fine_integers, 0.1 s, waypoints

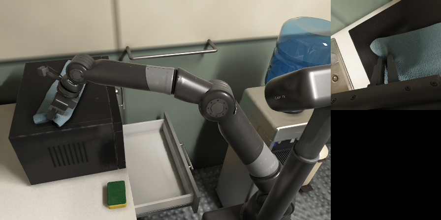R 391 709 1202, 15 56 -82, 97 -25 1, 9. Camera -358 540 1824, 73 -22 -65, -25 -97 4
39128,70905,120231,-21226,-16535,-6751,874

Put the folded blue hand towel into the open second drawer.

39142,70933,120015,-21280,-16518,-6701,629
